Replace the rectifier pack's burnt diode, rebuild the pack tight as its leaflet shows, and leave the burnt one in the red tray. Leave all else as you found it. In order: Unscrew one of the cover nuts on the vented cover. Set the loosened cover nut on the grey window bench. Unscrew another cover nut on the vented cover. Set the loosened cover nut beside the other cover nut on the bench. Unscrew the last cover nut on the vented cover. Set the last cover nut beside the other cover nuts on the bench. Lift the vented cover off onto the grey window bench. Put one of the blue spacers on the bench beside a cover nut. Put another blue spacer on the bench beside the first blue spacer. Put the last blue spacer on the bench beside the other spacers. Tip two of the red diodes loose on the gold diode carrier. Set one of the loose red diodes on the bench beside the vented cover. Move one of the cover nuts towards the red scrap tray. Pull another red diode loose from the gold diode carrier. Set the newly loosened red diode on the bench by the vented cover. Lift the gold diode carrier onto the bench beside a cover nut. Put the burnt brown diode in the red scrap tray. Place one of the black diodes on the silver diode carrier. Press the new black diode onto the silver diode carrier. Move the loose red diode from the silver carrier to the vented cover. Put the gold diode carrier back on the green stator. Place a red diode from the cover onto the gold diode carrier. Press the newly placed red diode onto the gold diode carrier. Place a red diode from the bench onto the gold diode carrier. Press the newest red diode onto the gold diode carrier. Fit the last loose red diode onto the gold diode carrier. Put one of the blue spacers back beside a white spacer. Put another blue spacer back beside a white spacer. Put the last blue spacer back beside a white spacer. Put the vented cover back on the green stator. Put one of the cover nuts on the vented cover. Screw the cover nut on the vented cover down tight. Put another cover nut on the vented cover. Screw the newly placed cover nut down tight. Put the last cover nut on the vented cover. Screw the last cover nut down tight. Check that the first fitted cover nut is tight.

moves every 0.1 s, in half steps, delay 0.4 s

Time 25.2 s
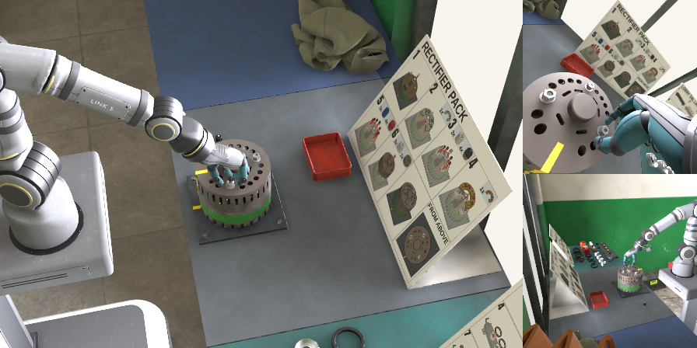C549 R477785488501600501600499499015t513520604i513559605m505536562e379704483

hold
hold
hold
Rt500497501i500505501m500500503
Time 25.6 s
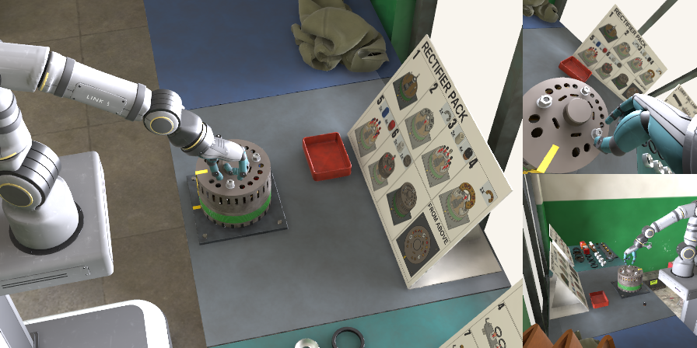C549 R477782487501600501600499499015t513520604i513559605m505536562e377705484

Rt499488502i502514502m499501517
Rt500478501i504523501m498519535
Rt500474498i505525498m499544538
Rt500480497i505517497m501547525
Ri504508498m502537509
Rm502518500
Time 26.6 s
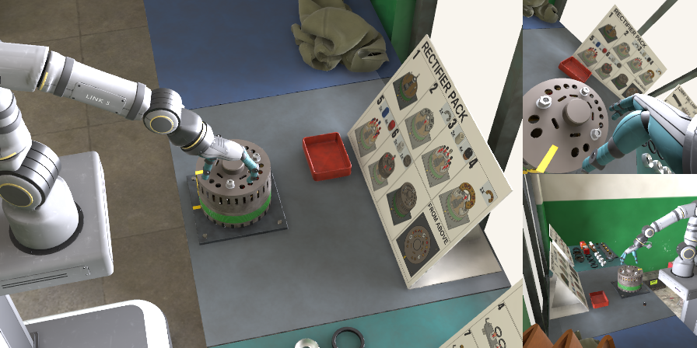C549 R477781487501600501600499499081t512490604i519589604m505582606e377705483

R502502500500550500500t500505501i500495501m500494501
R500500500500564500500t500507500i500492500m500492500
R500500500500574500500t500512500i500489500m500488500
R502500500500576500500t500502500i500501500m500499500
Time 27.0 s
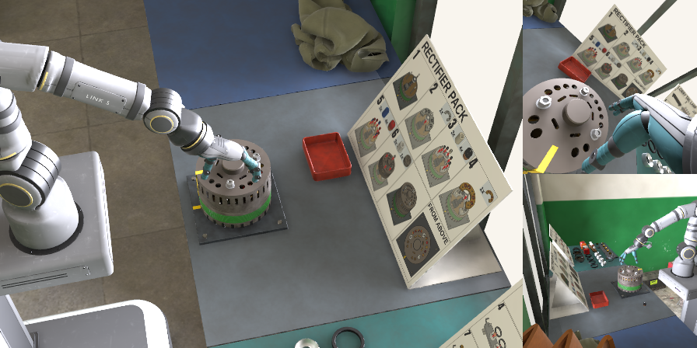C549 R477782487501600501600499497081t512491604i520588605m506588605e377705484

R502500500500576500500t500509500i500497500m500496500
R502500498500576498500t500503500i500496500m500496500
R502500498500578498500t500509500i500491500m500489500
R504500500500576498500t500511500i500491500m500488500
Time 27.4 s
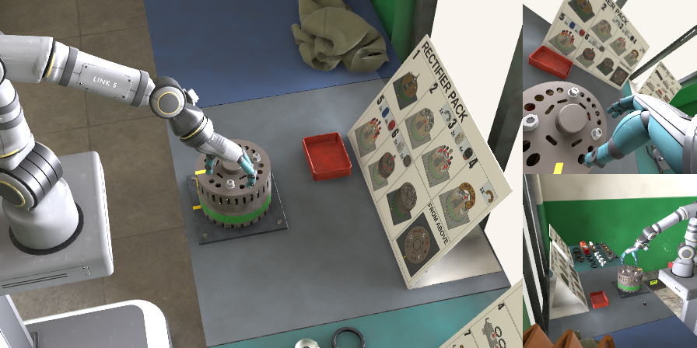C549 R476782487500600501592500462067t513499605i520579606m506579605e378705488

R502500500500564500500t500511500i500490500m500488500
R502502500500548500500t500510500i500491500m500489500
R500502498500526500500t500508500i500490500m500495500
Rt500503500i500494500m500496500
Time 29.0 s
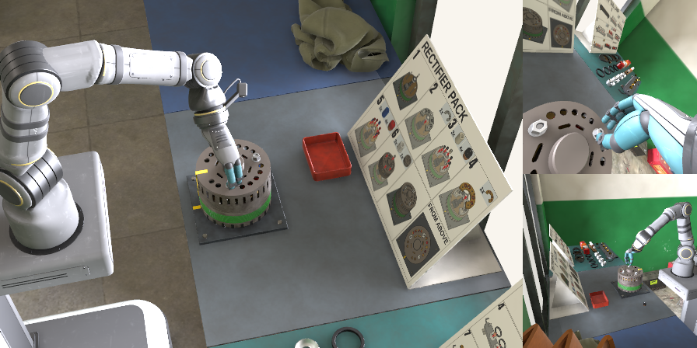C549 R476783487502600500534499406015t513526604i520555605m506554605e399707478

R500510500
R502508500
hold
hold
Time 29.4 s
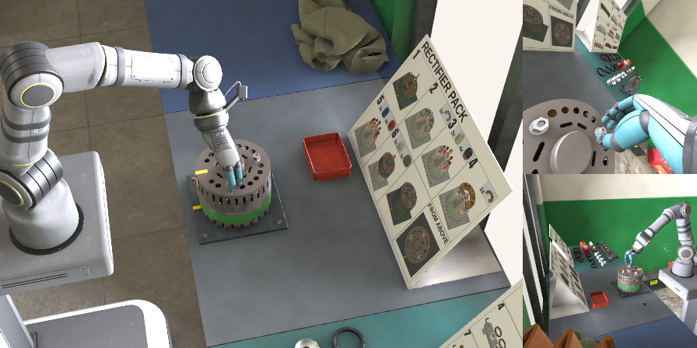C549 R476785487502600500534499406017t512525605i520555606m506554606e400707478

hold
Rt500504500i500495500m500497500
Rt500506500i500493500m500495500
Rt500505500m500495500
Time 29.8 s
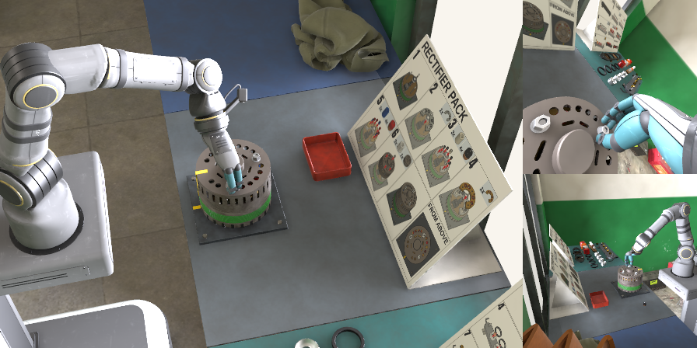C549 R476786487502600500534499406017t512525605i520555606m506555605e401707478

Rt501503499i500498499m500499499
Rt500503499i500499499m500497499
hold
Rt500504499i500498500m500499500
Rt501511496i499495498m499496498
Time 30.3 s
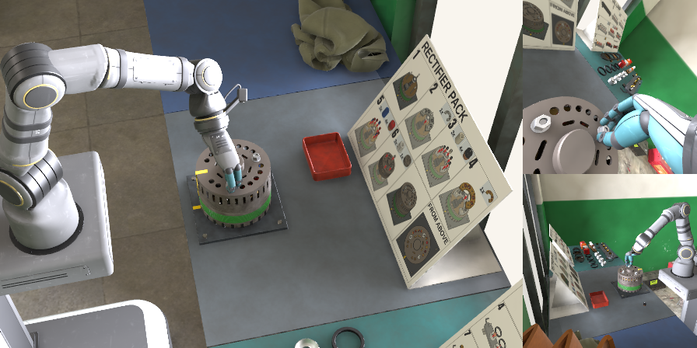C549 R476786487502600500534499406010t512528605i520549606m506551606e401707478

Rt502519493i498492497m499493496
Rt502520493i498491497m499492496
R500500498t501519493m500491496
Ri499492497
Rt499517493
Rt499514494i499494497m499492496
Rt498512495i499497498m499494497
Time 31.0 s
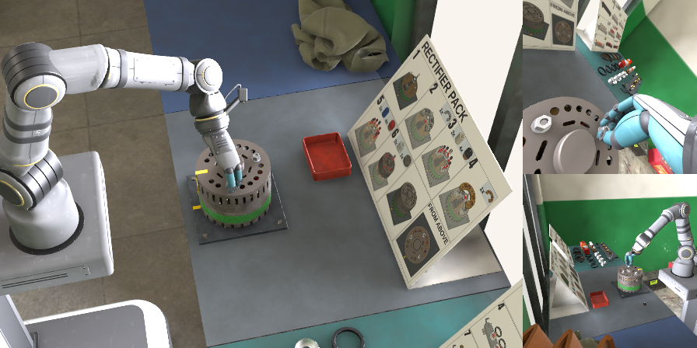C549 R476786487502600500534499406005t514531604i520547605m505550605e401707478

R500500496500492502500t498511496i499498499
R498500496500480502500t499513495i499497499m500492496
R498500496500466500500t499517493i498495498m500490495
R498500496500454500500t499518493i498494498
R498500496500448500500
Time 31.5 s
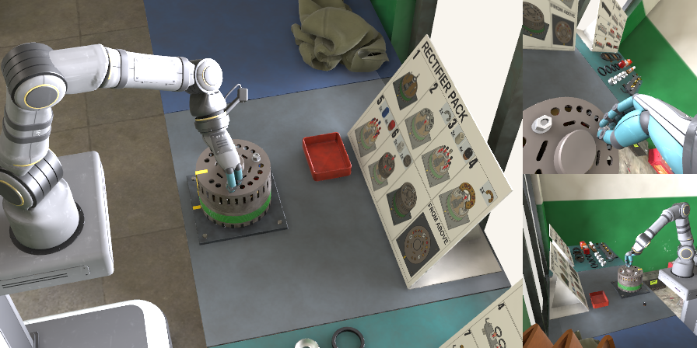C549 R476786487502600500535499406005t514531604i520546604m505550605e401707478

R498500496500446500500
R500500496500446500500
R500500496500446500500t498516494
R499500494500446500500
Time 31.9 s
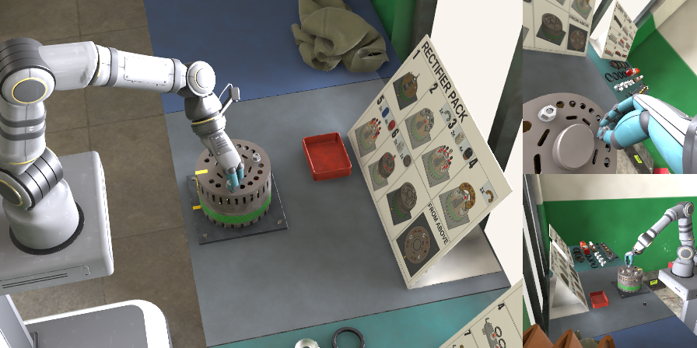C549 R476786487501600500551499414005t514531604i519546604m505550605e395706480

R499500494500444500500t497515494i499496498m499491496
R499500494500444500500t497514495
R501500494500446500500t497513495i500497499
R501500492500456500500
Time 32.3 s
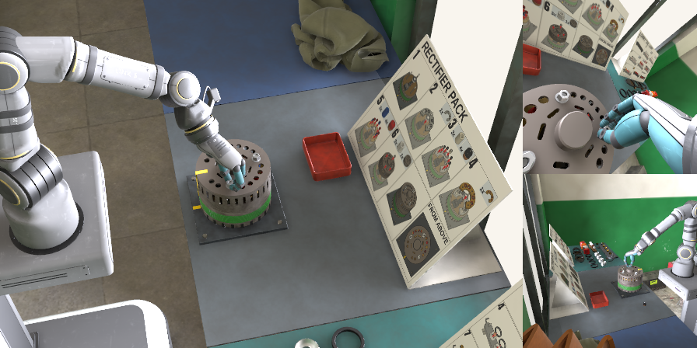C549 R476786488501600501577499437004t514531604i519545604m506550605e386705486

R501500492500466500500t496514495
R501500492500480500500
Rt495512495i499498499
R503500494t495511495i499499499m500494497
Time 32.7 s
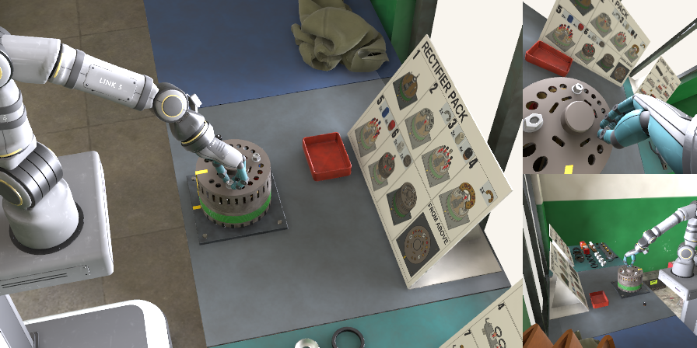C549 R476786488501600501594499467004t514531604i519545604m505550605e380705487

Rt494509496i499500500
Rm500493497
Rt495514494i500497499m500491496
R503500494500490500500t496517493i499495498m500490495
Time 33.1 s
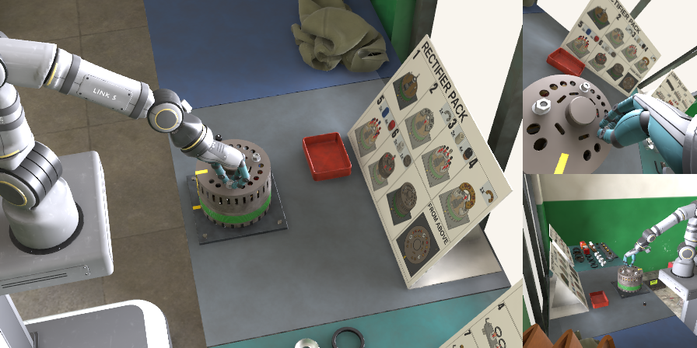C549 R476786488501600501598499482003t515531604i520545604m505550605e379705486

R503500494500480500500
R503500494500466500500t495517493
R503500494500454500500i500497499
R503500494500448500500
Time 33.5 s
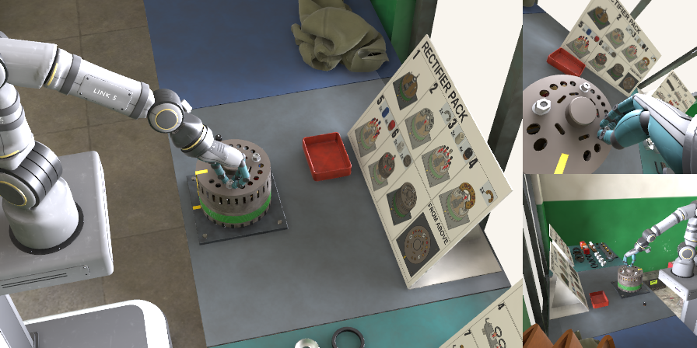C549 R476786488501600501598499482004t514531604i519546604m505550605e379705486

R503500492500446500500
R503500492500446500500t496515494i499499500
R505500493500444500500i499500500
R505500493500444500500t495514495m499491496
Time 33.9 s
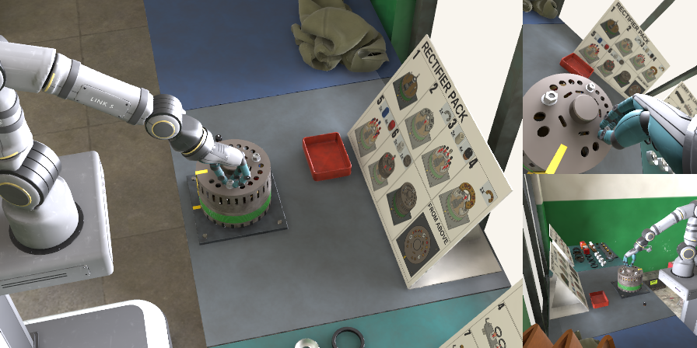C549 R476786488500600501600500501004t513531604i519544604m505550605e379704483

R505500493500444498500t495513495
R507500493500446498500
R507500493500446500500t495512495
R508500495500446500500t495511495i501500500
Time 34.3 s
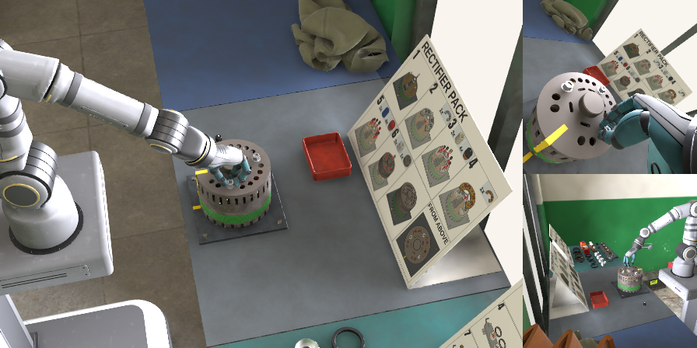C549 R476786489499600501594500535004t513531604i520544604m506551605e382704480

R508500495500446500500t495511496
R508500495500446498500
R508500495500446500500t496514495i499500500
R508500497500444500500
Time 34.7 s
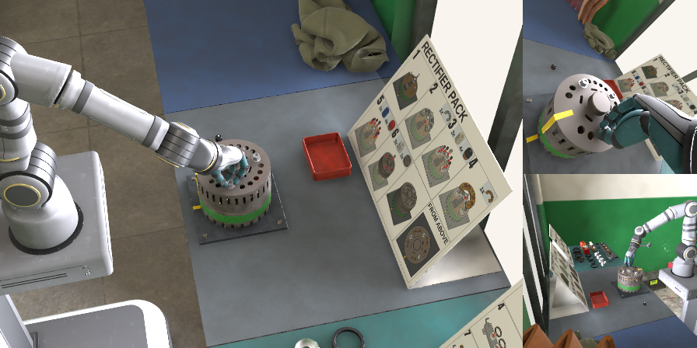C549 R476786489499600501576500565004t513531604i519545604m505550605e388705479

R510500497500446500500t495513495
R510500497500454500500t495511495
R508502497500466498500t495511496
R508502499500480498500m500492496
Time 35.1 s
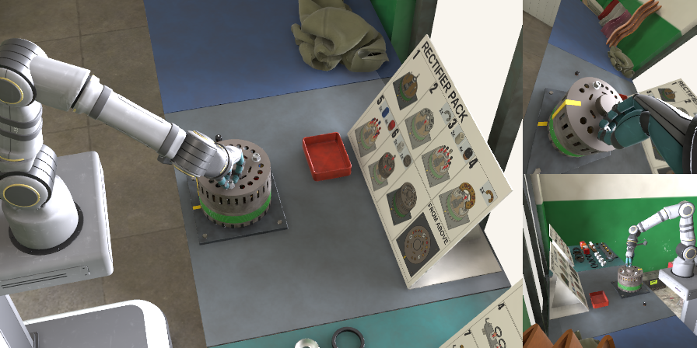C549 R475786489499600501549500587004t513530604i520545604m505550605e396706479

Rt496513495m500491496
hold
R508500499500500500500
hold
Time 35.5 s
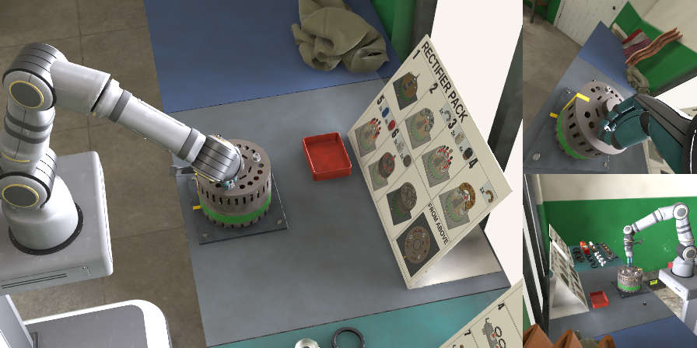C549 R475786489498600500521500598005t513530604i520546605m505550605e403708478

hold
R508500499500490500500t495512496m499492496
R508500499500480500500
R508502499500466498500
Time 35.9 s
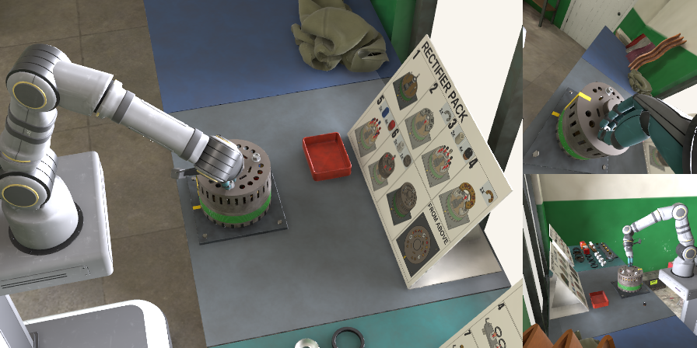C549 R475786489499600501518500598005t513530604i520546605m506550605e404708478

R508502499500454498500t495511496i500499500m500492496
R510502501500448498500t496509496m500493497
R508502501500444500500t496508497i501500500m500494497
R508502501500444500500t496507498m500495498
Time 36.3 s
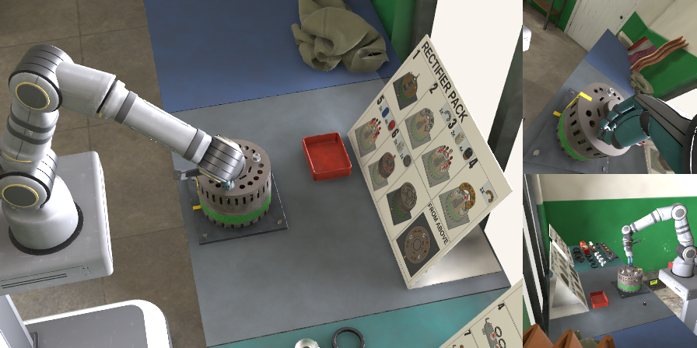C549 R475786488498600501512499599005t513531604i520546605m505550605e406709478

R508502503500444500500
R506502503500446500500t496508497i499500500m500493497
R506502503500446498500t496507497m500495498
R506502503500446498500t497505498i499501500m500496498
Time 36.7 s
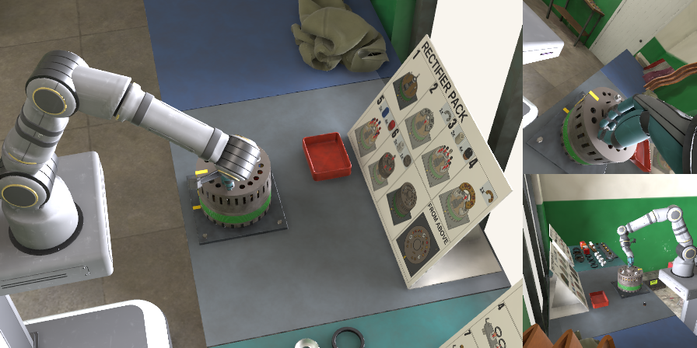C549 R475786488499600500482499598005t513531604i520546605m505551605e412712478

R506502503500444500500
R505502506500444500500t497508497i499497499m499494497
R504500504500444500500t497512495i499495498m499492496
R504500504500444500500t498515494i499493498m499490496
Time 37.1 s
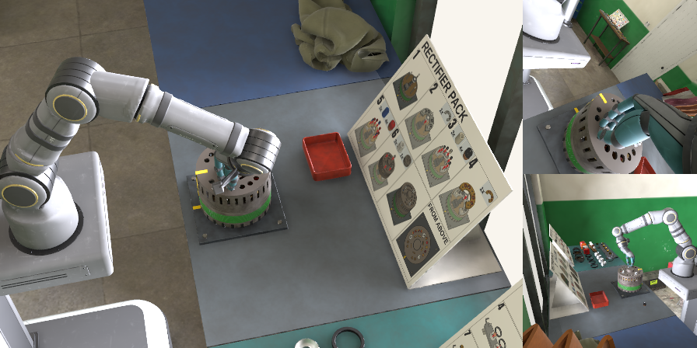C549 R475786488498600500449499586006t513530604i520547605m506551605e418715478

R505500506500444500500t498517493i499493497m500489495
R503500506500446500500
R503502506500448498500
R502500504500454498500
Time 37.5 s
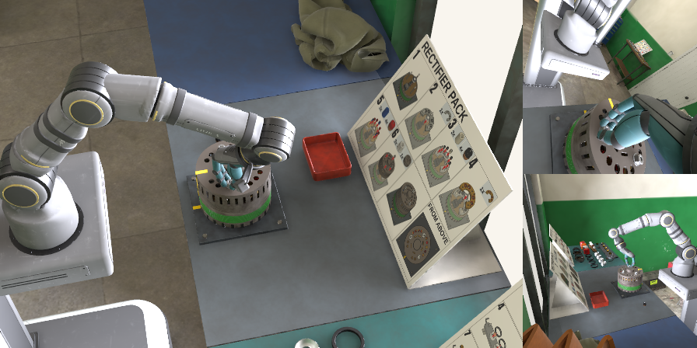C549 R475786488499600499420499560006t514531604i520547605m505551605e424720479

R502500504500464500500t498517493m498489495
R502500504500480500500
R503500506502490500500
R501500506
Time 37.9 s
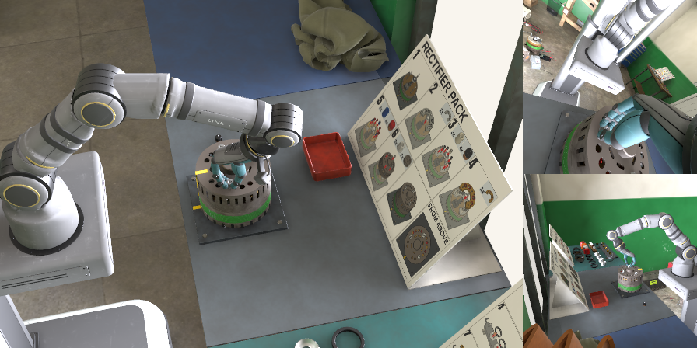C549 R475786488499600499406499534005t514531604i520546604m507551605e426721481

hold
hold
Rt498513495i499497499m499491496
Rt499504499i500499500m500497499
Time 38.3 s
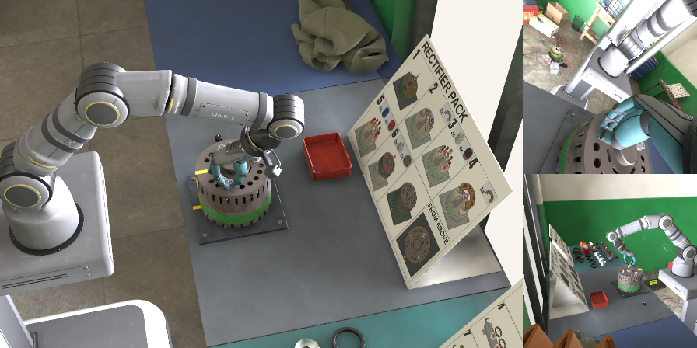C549 R475786487499600498402499518005t513531604i520546604m506551605e426722482

Rt500499500i500501500m500501500
Rt500499500i500501500m500502500
Rt499498500i500502500m500503500
Rt499498500i500502500m500503500
R500500502500500500500t499495500i500505500m500505500
Rt498495500i500507500m500502500
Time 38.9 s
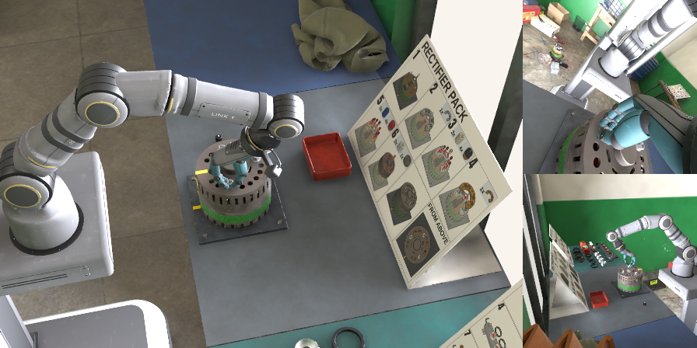C549 R475786488499600499402499518006t514530604i521547605m506551605e426722482

Rt499495500i499506500m500501500
Rt499498500
hold
hold
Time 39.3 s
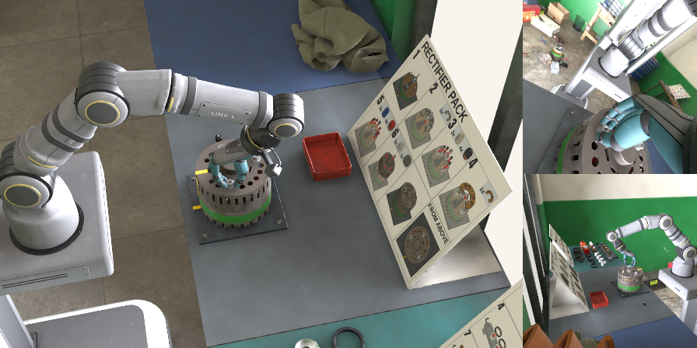C549 R475786488499600499402499518013t514526604i521550605m506555605e426722482

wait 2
R502494500500506500500
R502488500500514500500
R502484500500526500500
R500484500500540500500
R500488498500566500500
